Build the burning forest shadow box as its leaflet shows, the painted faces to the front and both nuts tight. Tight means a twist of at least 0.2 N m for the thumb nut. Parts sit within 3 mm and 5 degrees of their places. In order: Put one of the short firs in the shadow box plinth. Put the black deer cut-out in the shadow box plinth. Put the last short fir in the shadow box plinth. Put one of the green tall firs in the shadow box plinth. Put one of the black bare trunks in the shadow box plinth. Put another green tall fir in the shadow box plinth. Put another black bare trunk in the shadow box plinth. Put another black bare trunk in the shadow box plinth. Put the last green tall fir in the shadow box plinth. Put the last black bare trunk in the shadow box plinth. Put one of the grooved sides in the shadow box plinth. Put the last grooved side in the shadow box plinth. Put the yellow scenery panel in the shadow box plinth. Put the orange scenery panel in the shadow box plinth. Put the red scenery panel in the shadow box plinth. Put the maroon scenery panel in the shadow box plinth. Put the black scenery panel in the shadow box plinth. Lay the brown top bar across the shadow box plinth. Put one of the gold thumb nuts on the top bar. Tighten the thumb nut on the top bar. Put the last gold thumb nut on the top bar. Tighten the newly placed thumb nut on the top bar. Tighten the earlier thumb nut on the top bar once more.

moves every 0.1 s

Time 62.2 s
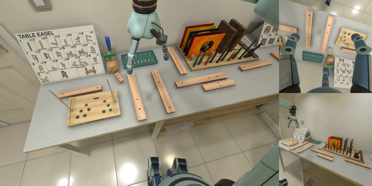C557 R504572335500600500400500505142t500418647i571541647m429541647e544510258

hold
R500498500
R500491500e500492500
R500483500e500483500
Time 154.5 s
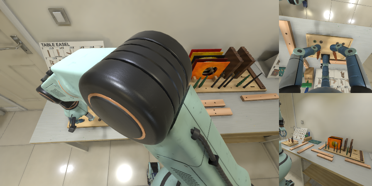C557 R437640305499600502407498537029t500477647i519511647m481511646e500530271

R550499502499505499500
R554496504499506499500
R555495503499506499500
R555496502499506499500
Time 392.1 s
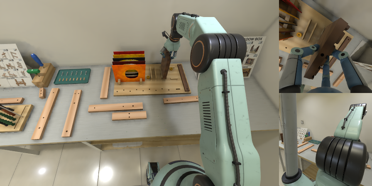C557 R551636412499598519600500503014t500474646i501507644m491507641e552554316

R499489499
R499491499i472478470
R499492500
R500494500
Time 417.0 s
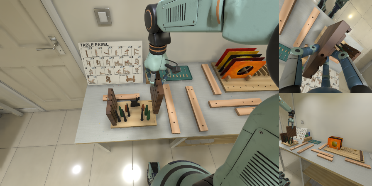C557 R518606330503598480401500483014t500474646i500507644m491507642e544511268

R500505499
R500505500
R500505500
R501504499
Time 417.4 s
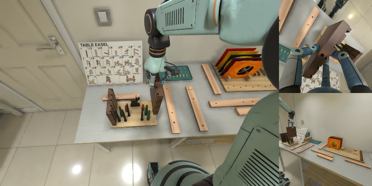C557 R518608330503598480401500483014t500474646i500507644m491507642e544512268

R501505499
R500505500
R499505501
R499504500
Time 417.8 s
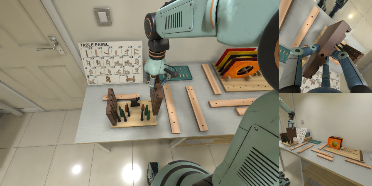C557 R518611330503598480401500483014t500474646i500507644m491507642e543512269

R500504500
R500504500
R500504500
R500504500
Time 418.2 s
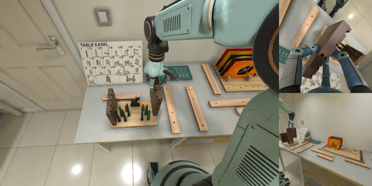C557 R518613330504598480401500483014t500474646i500507644m491507642e543513270

R500505500
R500504500
R500504500
R500505500
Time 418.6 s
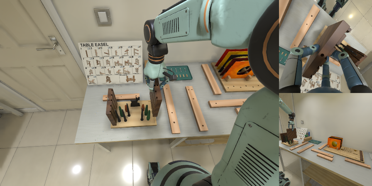C557 R518616330504598480401500483014t500474646i500507644m491507642e543513271

R501505500
R501505500
R500505500
R500505500
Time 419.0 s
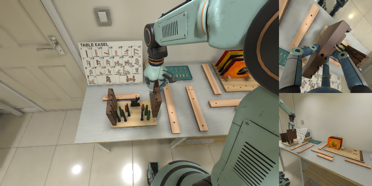C557 R518619330503598480401500483014t500474646i500507644m491507642e542514272

R500504500
R500505500
R500505500
R500505500
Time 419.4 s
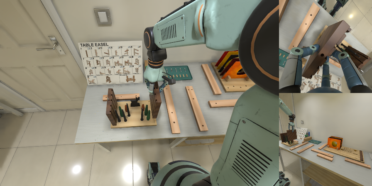C557 R518621330504598480401500483014t500474646i500507644m491507642e542514273

R500505500
R500505500
R500504500
R500504500
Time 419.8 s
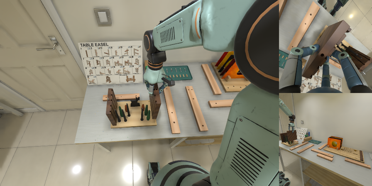C557 R518624330504598480401500483014t500474646i500507644m491507642e541515274

R500505500
R500505500
R500505500
R500505500
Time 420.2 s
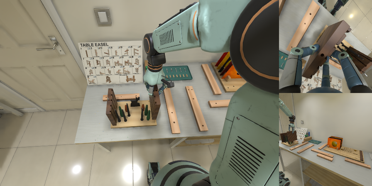C557 R518626330504598480401500483014t500474646i500507644m491507642e541515276

R499505501
R499504501
R500504501
R500504501
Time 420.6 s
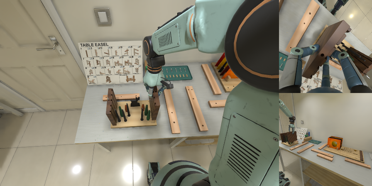C557 R518629330504598480401500483014t500474646i500507644m491507642e540516277

R500505501
R500505501
R500505501
R500505501
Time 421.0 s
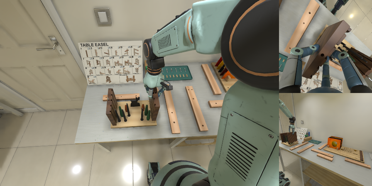C557 R518631330504598480401500483014t500474646i500507644m491507642e540517278

R500505501
R500504501
R500504500
R500505500
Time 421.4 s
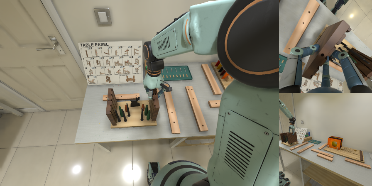C557 R518634330504598480401500483014t500474646i500507644m491507642e540518279

R500505500
R500504500
R500504500
R500505500
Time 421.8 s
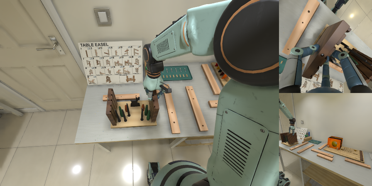C557 R518636330504598480401500483014t500474646i500507644m491507642e539518280

R500505500
R500505501
R500505501
R500504501
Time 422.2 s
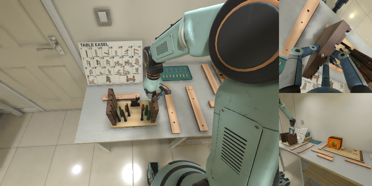C557 R518639330504598480401500483014t500474646i500507644m491507642e539519282

hold
hold
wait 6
R500500501
R501501500
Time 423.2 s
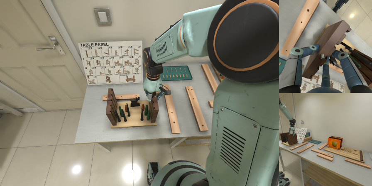C557 R518640330504598480401500483014t500474646i500507644m491507642e539520283

R501502500
R500502500
R500502500
R500502500
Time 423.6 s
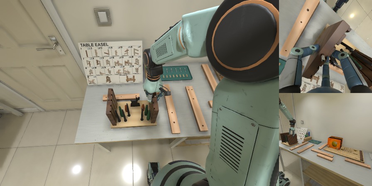C557 R518641330504598480401500483014t500474646i500507644m491507642e538520283

R500502500
R499502500
R500503500
R500505501
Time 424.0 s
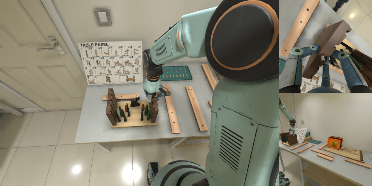C557 R518641330504598480401500483014t500474646i500507644m491507642e538520284

R500499501
hold
hold
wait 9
R501500501
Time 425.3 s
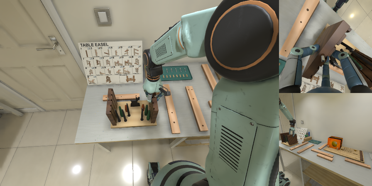C557 R518641330504598480401500483014t500474646i500507644m491508642e538520284

R501500500
R500500500
R500500500
hold
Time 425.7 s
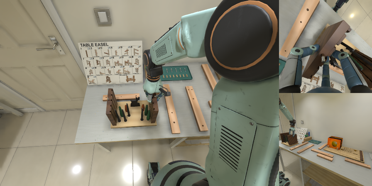C557 R518642330503598480401500483014t500474646i500507644m491507642e538521284

R500500500
R500501500
hold
R500500501
R500501500
hold
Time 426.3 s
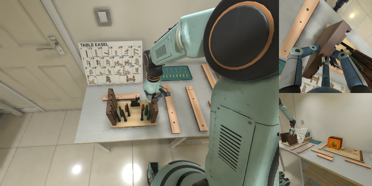C557 R518643330504598480401500483014t500474646i500507644m491507642e538521284

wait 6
R501501501t500519491i482485484m515490489
R501499501t500503499i497497498m503498499
R501494500t500498500i501501500m499501500
R500487500t500496500i503501500m497502500
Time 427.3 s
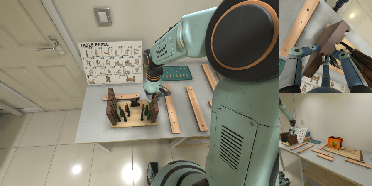C557 R518641330504598480401500483019t500472646i502510645m489509643e539520283

R500478500t500492500i511504500m493504501
R500471499t500484500i530513500m485507503
R501465500t500489500i534514499m484507503
R501463501500499500500t500499500i522506500m490504502
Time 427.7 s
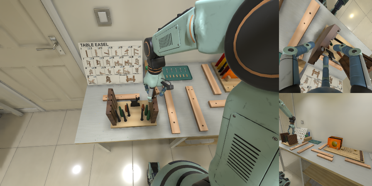C557 R518628330504598480401500483055t500459646i529521645m475515645e541516277

R500468503502493501500t500505501i507500501m494503502
R498476504504487502500t500504500m498501501
R498482505505484502500t500504500i498498501
R497486506505484502500t500505500i497497500m501499500
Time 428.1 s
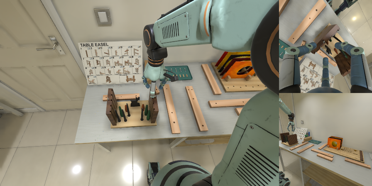C557 R518618332504599487407499464054t500465646i531519646m472517646e543513270

R497488506505484503500i496497500
R497488507505483503500t500504500m502499500
R497487507505483502500t500501500i499500500m500499500
R497487507506483502500t500505499i495497499m506496499
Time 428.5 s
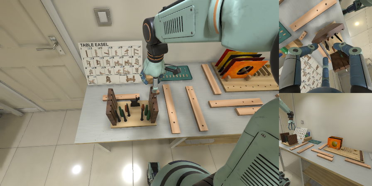C557 R516612335503600496418500442047t500469647i528516646m473516646e544511266

R498488506506483502500t500502500i497498500m502499500
R499489506505484502500t500506498i493496498m507496498
R499490507505484501500t500501501i498499501m500500501
R499493507504483500500t500505499i495497498m506496498
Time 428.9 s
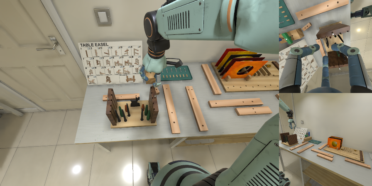C557 R516608338501600504435503424037t500473646i523513646m477513646e545509263

R499495507504483499500t500500501i499500501m500500501
R499497507503483499500t500504498i494497498m506497498
R499497507503483499500t500501501i500500502m499501502
R499497508503483499500t500504499i496497499m505497499
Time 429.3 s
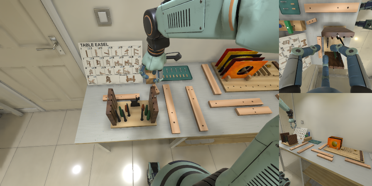C557 R515606341500600509457508410031t500476646i520512646m480511646e545509262

R499497508504483498500t500501501i500500501m499500501
R499498508504483498500t500504499i494496498m507496498
R499498507503483498500t500501501i500500501m500500501
R500497507503483499500t500504499i494497498m506497498
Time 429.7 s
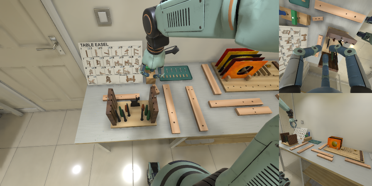C557 R515605345501599513479513403023t500479646i517510645m484509645e545509262

R500497507503485499500t500500501i501501501m498501501
R500497506503488499500t500503499i496498498m505497498
R500498504502491499500t500498501i503502502m498501502
R500499502501494499500t500503499i497498499m504498499
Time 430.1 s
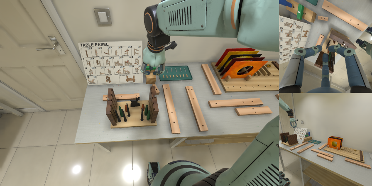C557 R515604347499599517499517401021t500480646i516509645m485508646e545509262

R500500501501497500500t500506498i493496497m507496497
Rt500500501i501500501m498502501
R500500500500500500500m495503502
hold
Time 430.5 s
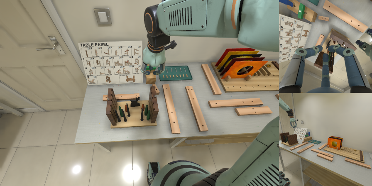C557 R515604347499598517501517402020t500481646i515509646m485509646e545509262

hold
hold
Ri501501500
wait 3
B500499500
B500497500
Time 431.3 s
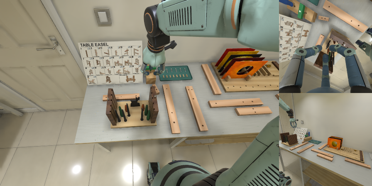C557 R515604347499598517501517402023t500481647i517510646m483510646e545509262

B501495500
B501493500
B501491500
B501489500
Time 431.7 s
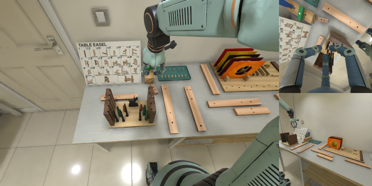C557 R515604347499598517501517402023t500481647i517510646m483510646e545509262

B501487500
B501486500
B502484500
B502481500
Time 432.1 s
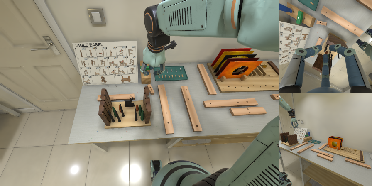C557 R515604348499598517501517402023t500481647i517510646m483510646e546509262

B502479500
B502478499
B502477499
B503475500
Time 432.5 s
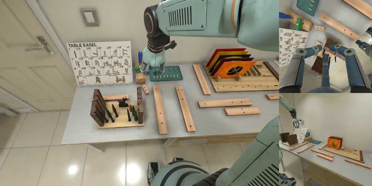C557 R515604347499598517501517402023t500481647i517510646m483510646e544509262

B503473500
B503471500
B503470500
B503469500
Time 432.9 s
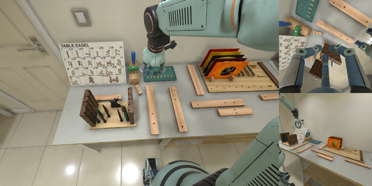C557 R515604347499598517501517402023t500481647i517510646m483510647e544509262

B503468500
B503466499
B503465499
B504464500
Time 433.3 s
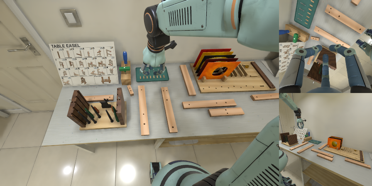C557 R515604347499598517501517402023t500481647i517510646m483510647e543509262

B504463500
B504463500
B504461500
B504461500
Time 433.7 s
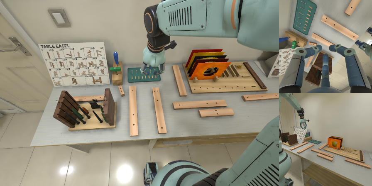C557 R515604347499598517501517402023t500481647i517510646m483510647e543509262

B504460499
B504460499
B504460500
B504460500
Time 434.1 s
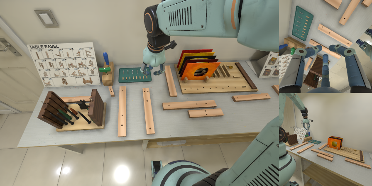C557 R515604347499598517501517402023t500481647i517510646m483510647e543509262

B504460500
B504459499
B504459499
B504460500
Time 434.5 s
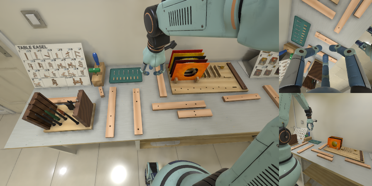C557 R515604347499598517501517402023t500481647i517510646m483510647e543509262

B504460500
B504461500
B504461500
B504462500
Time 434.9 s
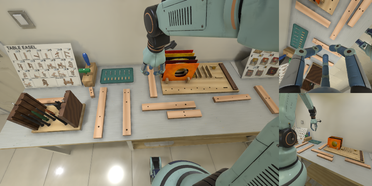C557 R515604347499598517501517402023t500481647i517510646m483510647e543509262

B504462499
B503463499
B503464500
B504465500
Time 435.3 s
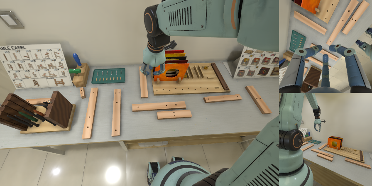C557 R515604347499598517501517402023t500481647i517510646m483510647e545509262

B504466500
B503467500
B503469500
B503470499
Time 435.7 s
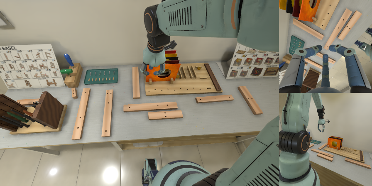C557 R515604348499598517501517402023t500481647i517510646m483510647e544509262

B503471499
B503473500
B502474500
B502476500
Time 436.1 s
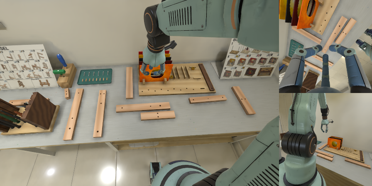C557 R515604347499598517501517402023t500481647i517510646m483510647e544509262

B502478500
B502480500
B502481500
B502483500
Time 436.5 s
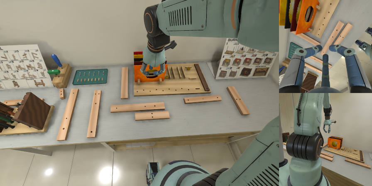C557 R515604347499598517501517402023t500481647i517510646m483510647e544509262

B502485500
B501487499
B501489499
B501491500
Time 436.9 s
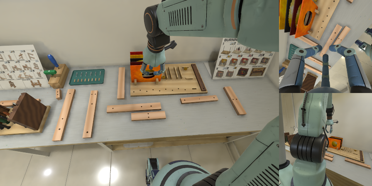C557 R515604347499598517501517402023t500481647i517510646m483510647e545509262

B501493500
B500495500
B500497500
hold
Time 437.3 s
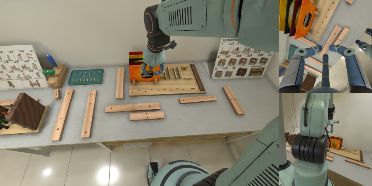C557 R515604347499598517501517402023t500481647i517510646m483510647e545509262

hold
hold
hold
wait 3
R500500501
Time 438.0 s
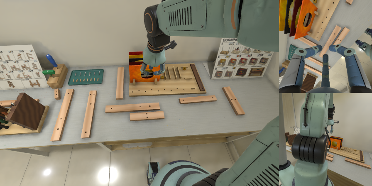C557 R515604347499598517501517402023t500481647i517510646m483510647e545509262

R499502505
R499504510
R499506517
R499507524501500500500i499500500
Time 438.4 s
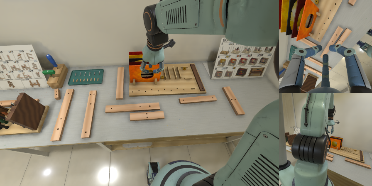C557 R514606353499599517501517401023t500481647i517510646m483510647e544511266

R498510530
R498513535501499500500
R498515542502499500500
R497515547t500501500i500499500m501500500
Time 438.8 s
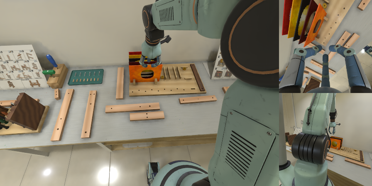C557 R514610367499598518502518402023t500480647i517510646m483510647e541517279

R496515547502499500500
R495516547
R496517546502500500500
R497517546502500500500i499500500m500499500
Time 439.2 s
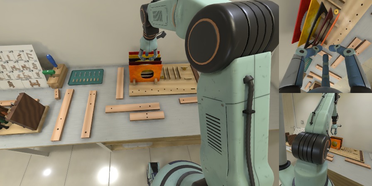C557 R512618390499598520503520402022t500481647i517509646m484510646e537530296

R497517545502499500500
R496518544503499500500
R496519541
R497519537
